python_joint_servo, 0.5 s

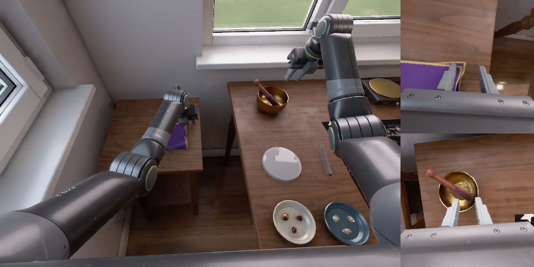R joints 52 29 63 29 -99 0, 711 -365 928, 31 6 -95, 2 -100 -5, 28. L joints 47 -10 44 0 -69 18, 687 24 724, 32 -15 -94, 0 -99 15, 40. Torso joints 672. Camera 132 -5 1375, 60 -3 -80, -4 -100 0
right.servo_j([0.913, 0.504, 1.102, 0.507, -1.723, 0.006])
right.gripper.move(0.028)
left.servo_j([0.823, -0.173, 0.768, 0.001, -1.199, 0.320])
left.gripper.move(0.040)
torso.move(0.672)

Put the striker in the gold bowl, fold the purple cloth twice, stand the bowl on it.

left.servo_j([0.872, -0.179, 0.688, 0.001, -1.157, 0.339])
